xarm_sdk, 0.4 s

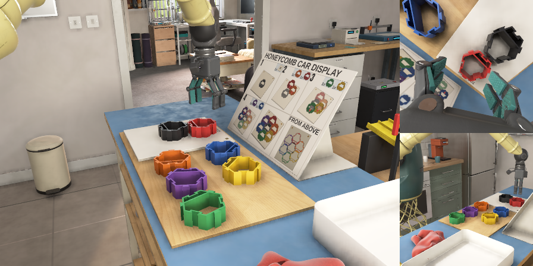R 866 -24 130, 0 -1 -100, 10 100 -1, 90. Base. Camera 17 -687 451, 72 59 -37, 62 -78 -4
arm.set_servo_cartesian([866.2, -23.9, 130.4, -179.6, -0.2, 174.3])
arm.set_gripper_position(679)
base.move(0.0, 0.0, 0.0)

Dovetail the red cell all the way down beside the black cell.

arm.set_servo_cartesian([865.0, -35.4, 102.0, -180.0, -0.4, 176.5])
arm.set_gripper_position(207)
